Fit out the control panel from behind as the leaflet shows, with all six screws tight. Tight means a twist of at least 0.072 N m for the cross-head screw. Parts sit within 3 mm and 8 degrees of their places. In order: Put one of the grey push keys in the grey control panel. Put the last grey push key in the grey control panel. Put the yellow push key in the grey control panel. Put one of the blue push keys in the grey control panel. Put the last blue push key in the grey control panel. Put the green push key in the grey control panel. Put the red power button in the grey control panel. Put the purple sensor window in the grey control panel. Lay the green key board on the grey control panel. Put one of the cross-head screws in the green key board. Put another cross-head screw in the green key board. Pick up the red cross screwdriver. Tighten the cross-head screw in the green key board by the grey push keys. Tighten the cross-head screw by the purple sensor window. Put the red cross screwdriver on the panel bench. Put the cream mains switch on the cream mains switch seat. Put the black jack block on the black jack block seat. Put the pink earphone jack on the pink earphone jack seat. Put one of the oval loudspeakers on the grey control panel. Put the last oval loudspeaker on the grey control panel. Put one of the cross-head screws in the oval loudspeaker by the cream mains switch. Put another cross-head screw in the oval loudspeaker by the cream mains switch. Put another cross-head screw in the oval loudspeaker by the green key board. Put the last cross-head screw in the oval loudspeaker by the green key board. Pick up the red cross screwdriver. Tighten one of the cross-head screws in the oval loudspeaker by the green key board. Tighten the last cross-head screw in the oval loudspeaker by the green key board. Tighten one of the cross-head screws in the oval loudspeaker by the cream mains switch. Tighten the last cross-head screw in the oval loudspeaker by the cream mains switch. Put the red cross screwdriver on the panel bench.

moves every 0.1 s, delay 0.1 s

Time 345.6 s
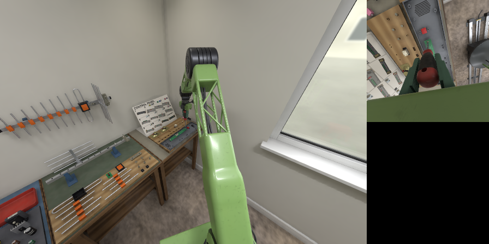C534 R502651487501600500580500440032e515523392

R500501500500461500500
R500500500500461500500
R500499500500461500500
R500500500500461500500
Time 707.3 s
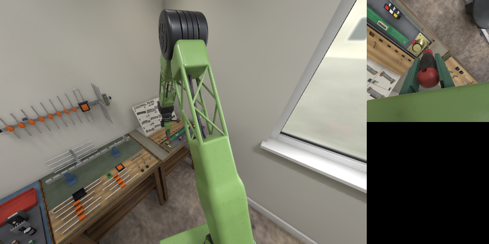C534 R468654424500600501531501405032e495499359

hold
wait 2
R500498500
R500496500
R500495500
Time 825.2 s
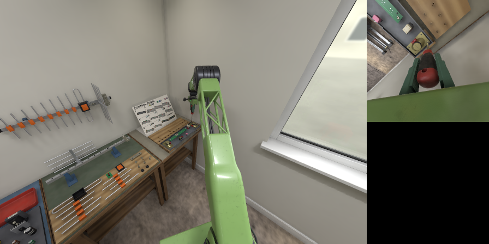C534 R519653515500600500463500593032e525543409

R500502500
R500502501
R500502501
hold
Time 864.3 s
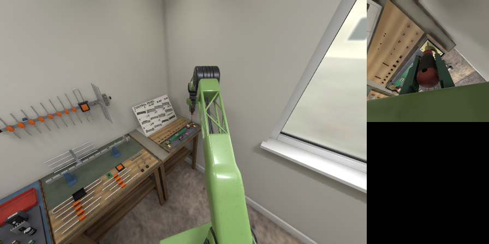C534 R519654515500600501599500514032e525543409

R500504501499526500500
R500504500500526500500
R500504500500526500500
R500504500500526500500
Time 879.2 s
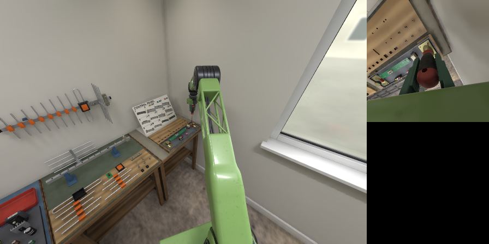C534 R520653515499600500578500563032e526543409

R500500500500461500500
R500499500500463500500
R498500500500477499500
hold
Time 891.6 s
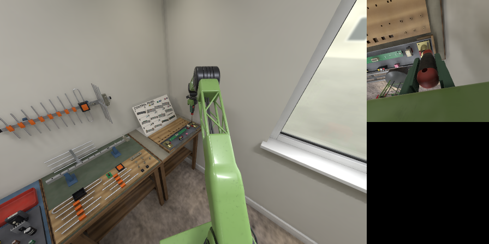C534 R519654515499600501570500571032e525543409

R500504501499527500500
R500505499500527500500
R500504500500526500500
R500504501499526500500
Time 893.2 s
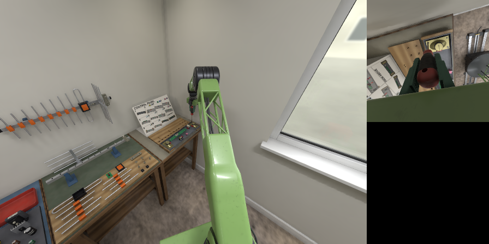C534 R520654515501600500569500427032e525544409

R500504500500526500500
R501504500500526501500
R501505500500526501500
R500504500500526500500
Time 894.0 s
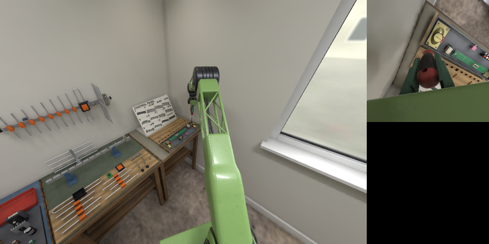C534 R520654515501600500501500400032e525544410

R500504500500526500500
R499502500500519499500
R500499500500507500500
R499499500500499500500
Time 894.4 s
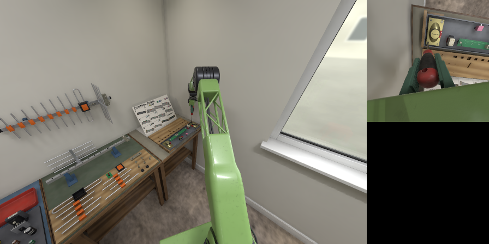C534 R520654515501600500465500406032e525544409

R499499500500496500500
R500499500500496500500
R501498500
R500497500
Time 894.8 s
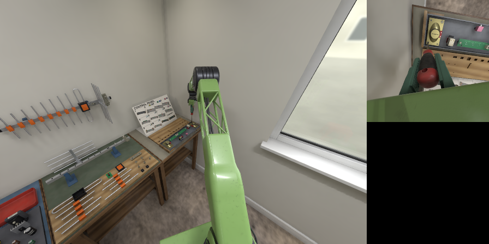C534 R520654515501600500470500405032e525544409

hold
R500498499
hold
hold
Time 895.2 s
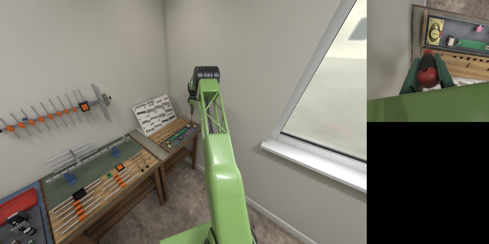C534 R519653514501600500470500405032e525543409

hold
hold
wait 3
R500499500500497500500
R500499500500483500500
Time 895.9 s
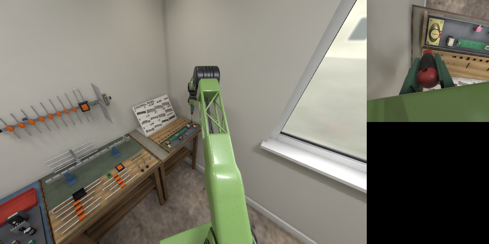C534 R520653514501600500470500404032e525543409

R500500500500468500500
R500500500500462500500
R500500500500461500500
R500500500500461500500
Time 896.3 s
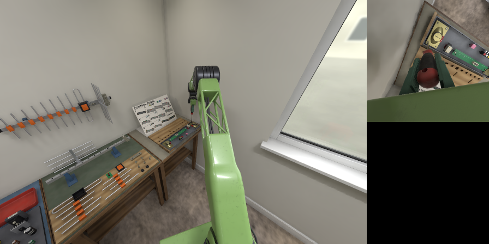C534 R520653514501600500518500402032e525543409

R500500500500461500500
R500500500500461500500
R500499500500461500500
R500500500500460500500
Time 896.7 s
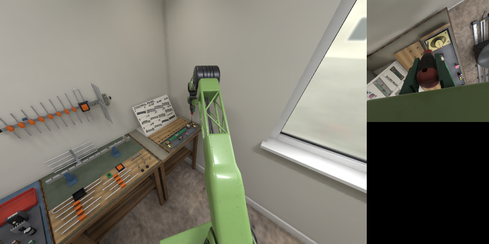C534 R520653514501600501565500424032e525543409

R500500500500460500500
R500500500500461500500
R500499500500461500500
R500499500500461500500
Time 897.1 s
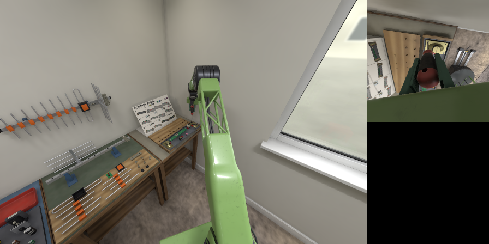C534 R520653514500600501599500483032e525542408

R500500500500461500500
R500501500500460500500
R500500500500460500500
R499500500500461499500
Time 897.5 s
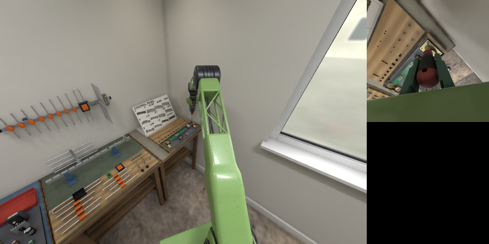C534 R519653515500600501593500536032e525543408

R499500500500461499500
R500500500500461500500
R500499500500461500500
R500499500500463500500
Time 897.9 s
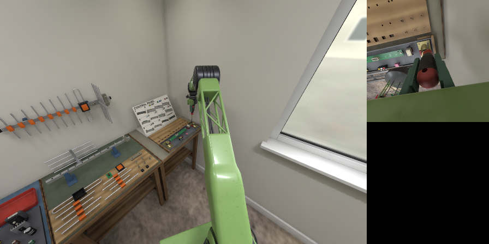C534 R519653514500600501550500587032e525543409

R500500500500477500500
hold
hold
R500499500500500500500
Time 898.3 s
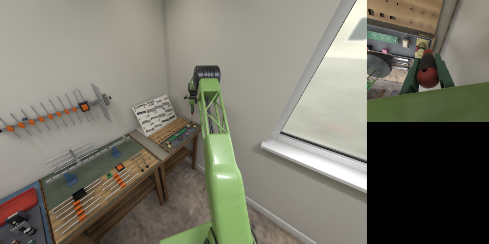C534 R519653514500600500524500597032e525543409

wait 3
R500501500
hold
R500502500
R500502500
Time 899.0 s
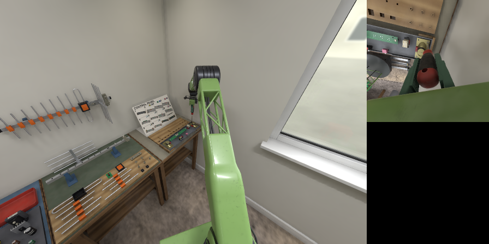C534 R519653514500600500524500597032e525543409

R500503500
R500503500
R500503500
hold
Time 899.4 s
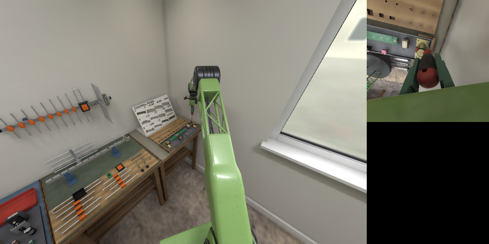C534 R519654515499600501524499597032e525543409

hold
R500502500
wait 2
R500503500
hold
R500504500
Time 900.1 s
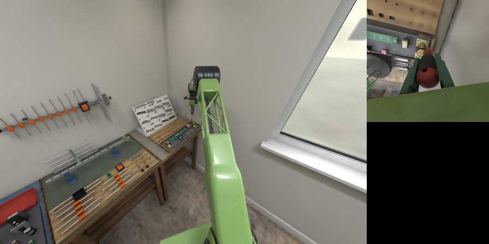C534 R519654515499600501524500597032e525543409

hold
R500504500500506500500
R500504500500516500500
R500504500500523500500
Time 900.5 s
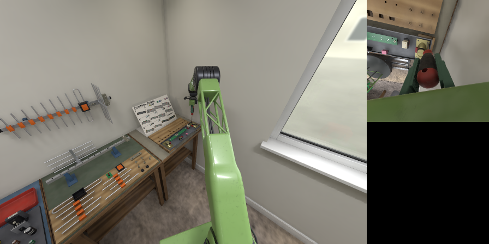C534 R519654515499600501531499595032e525543409

R500504501499526500500
R500504501499527500500
R500504500500527500500
R500504498501526500500
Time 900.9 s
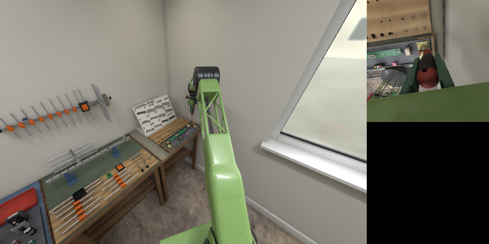C534 R519654515500600500565500576032e525544409

R500504500500526500500
R500504501499526500500
R500505501499526500500
R500504500500527500500
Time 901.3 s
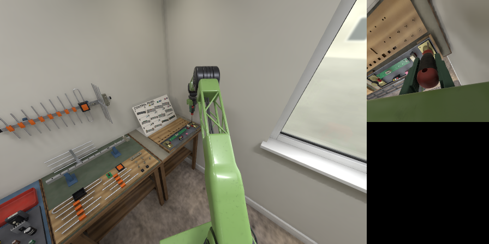C534 R519654515500600500589500545032e525544409

R500504500500527500500
R500504500500526500500
R500504500500526500500
R500505500500526500500
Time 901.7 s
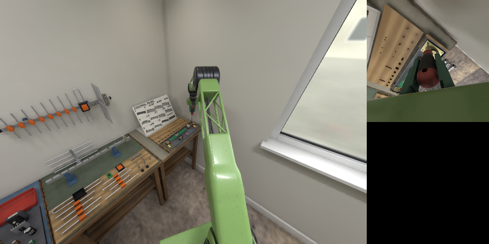C534 R519654515500600501600500507032e525544409

R500504500500526500500
R500504500500527500500
R500504500500527500500
R500505500500526500500
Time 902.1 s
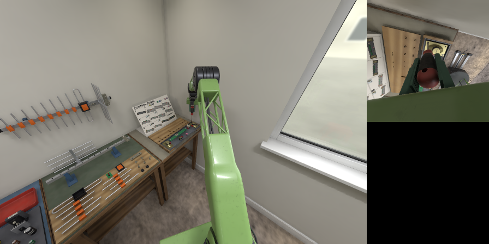C534 R519654515501600501596500472032e525544409

R500504500500526500500
R500504500500526500500
R501504500500526501500
R501505500500527501500
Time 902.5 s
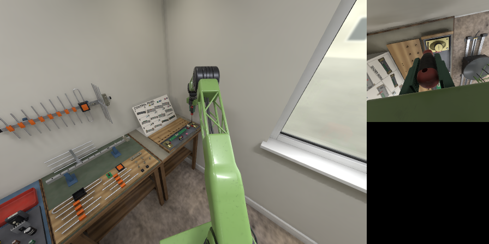C534 R519654515501600501574500433032e525544409

R500504500500527500500
R498504500500526499500
R500504500500526500500
R501505500500526501500
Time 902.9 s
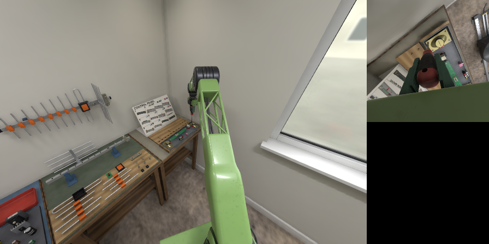C534 R519654515502600501546500411032e525544409

R501504500500527501500
R500504500500527500500
R500505500500526500500
R500504500500526500500
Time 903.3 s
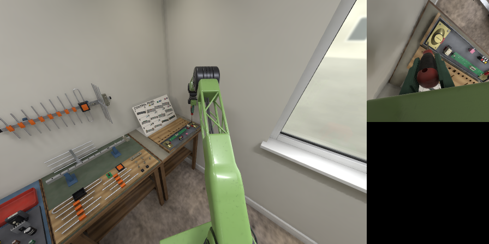C534 R520654515501600500503500400032e525544409

R500504500500526500500
R500502500500519500500
R500499500500507500500
R500499500500499500500
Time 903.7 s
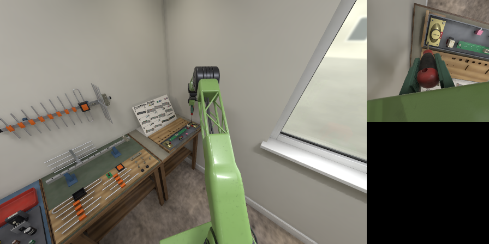C534 R520654515501600500472500404032e525544409

R500499500500496500500
R500499500500496500500
R500498500
R500497500
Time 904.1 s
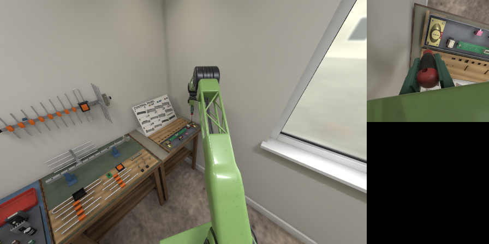C534 R520654515501600500477500403032e525543409

R500497500
R500498500
hold
hold
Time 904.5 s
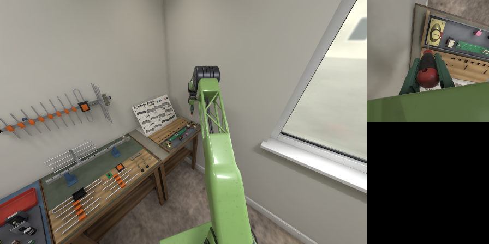C534 R520653515501600500477501403032e525543409

hold
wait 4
R500500500500491500500
R500500500500475500500
R500499500500464500500
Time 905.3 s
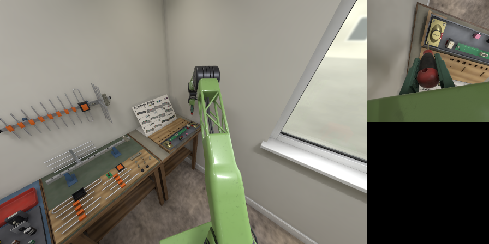C534 R520653515501600500495500400032e525543409

R500499500500461500500
R500500500500461500500
R500500500500461500500
R500500500500461500500
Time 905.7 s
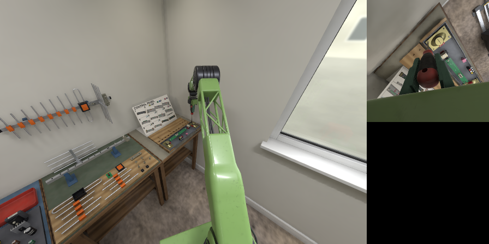C534 R520653515500600501546500411032e525543409

R500500500500460500500
R500500500500460500500
R499499500500461499500
R499499500500461499500
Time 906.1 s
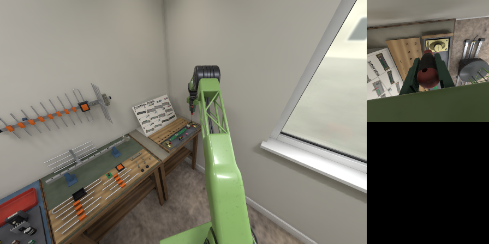C534 R519653515500600501592500461032e525543409

R500500502499461500500
R501500501499461500500
R500500500500461500500
R499499499500460500500
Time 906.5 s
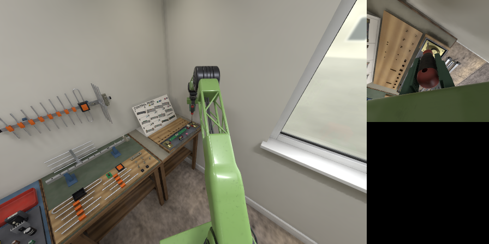C534 R519653515500600501598500520032e525543409

R500500500500460500500
R500501500500461500500
R500499500500461500500
R500499500500461500500
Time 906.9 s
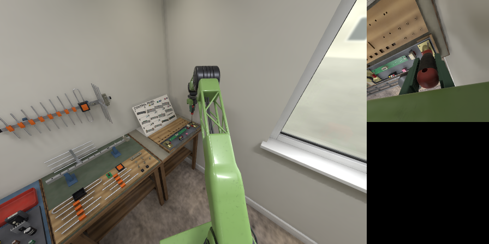C534 R519653515500600500568500573032e525543409

R500500500500461500500
R500500499500460500500
R500500500500469500500
R500500500500486500500
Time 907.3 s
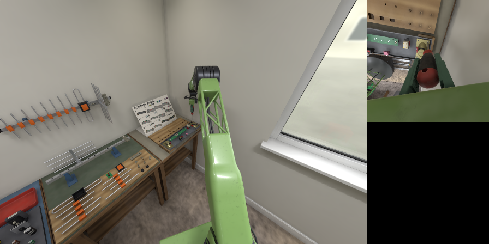C534 R519653515500600500519500598032e525543409

R500500500
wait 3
R500500500
R500501500
R500502500
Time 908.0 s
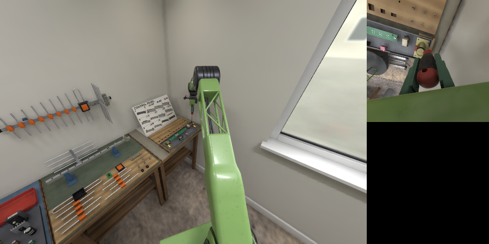C534 R519653515500600500517500599032e525543409

R500502500
R500502500
R500503500
R500503500
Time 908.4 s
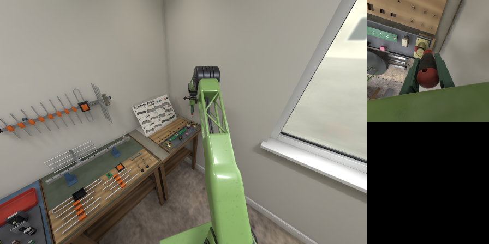C534 R519654515500600500517500599032e525544409

hold
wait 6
R500504500
hold
R500504500500506500500
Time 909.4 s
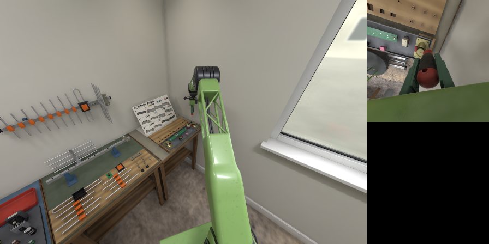C534 R519654515500600500517500599032e525544409

R500504500500516500500
R500504500500524500500
R500504500500526500500
R500504500500526500500
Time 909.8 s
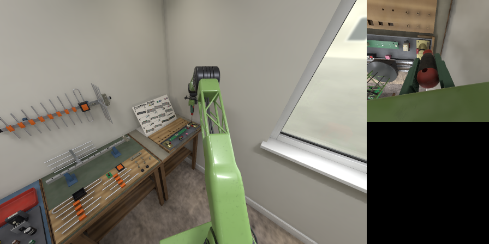C534 R519654515500600501542500591031e525544409

R500504500500526500500
R500504500500526500500
R500504500500527500500
R500504500500527500500
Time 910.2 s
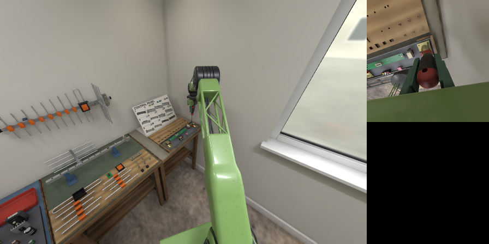C534 R519654515500600501577499563031e525543409

R500504500500526500500
R500504500500526500500
R500504500500527500500
R500504500500523500500
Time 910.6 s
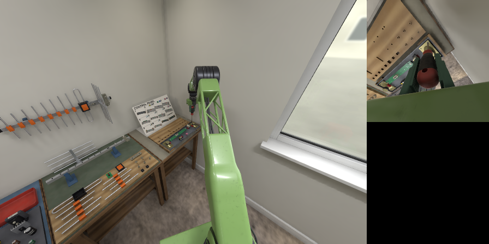C534 R519654515500600501596499529031e525543409

R500500500500490500500
R500500500500481500500
hold
hold
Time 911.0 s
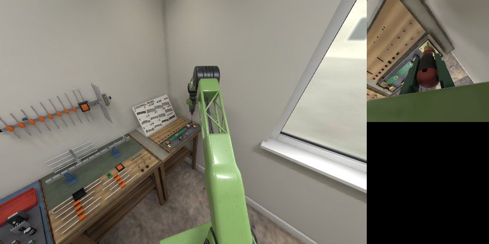C534 R519654515500600501593499537032e525543409

hold
R500496500
R499489499500501500500
R497477495500507501500
R494470491500514502500
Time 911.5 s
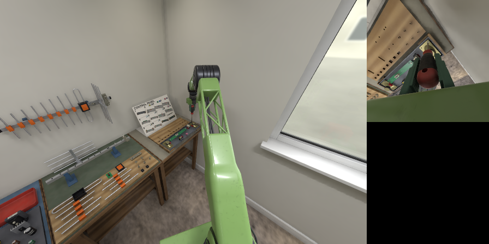C534 R519649514500600501594500533032e525540407

R489478483501516503500
R484492477502516504500
R482498476502516504500
R483498475502516505500
